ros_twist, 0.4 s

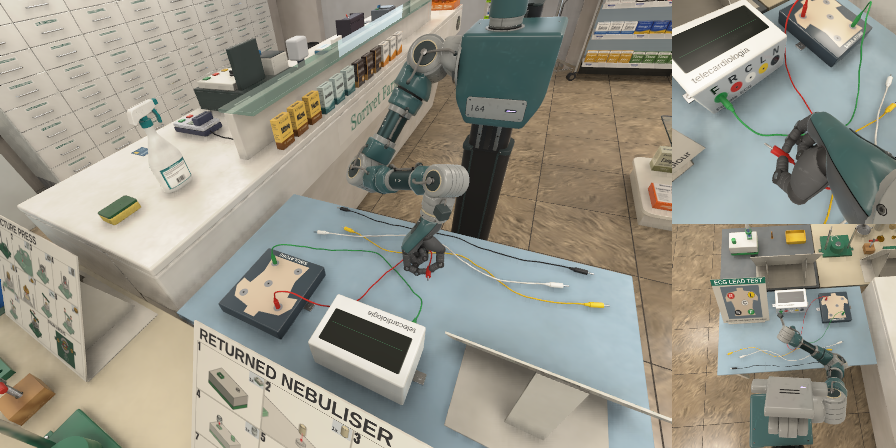R 466 -7 62, 15 47 -87, 38 -84 -39, 0, tips 19 37 106, 19 57 108, 7 45 63, -10 43 56, -22 42 51. Base. Camera 965 116 669, -61 -45 -66, -51 85 -12

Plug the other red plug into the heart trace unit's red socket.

twist: {linear: {x: 0.117, y: -0.036, z: -0.034}, angular: {x: 0.02, y: 0.17, z: -0.57}}
gripper: {position: 0.000}
thumb: {thumb_x: 0.000, thumb_y: 0.000, thumb_z: 0.000}
index: {index_x: 0.000, index_y: 0.000, index_z: 0.000}
middle: {middle_x: 0.000, middle_y: 0.000, middle_z: 0.000}
ring: {ring_x: 0.000, ring_y: 0.000, ring_z: 0.000}
little: {little_x: 0.000, little_y: 0.000, little_z: 0.000}
cmd_vel: {linear: {x: 0.000, y: 0.000}, angular: {z: 0.000}}
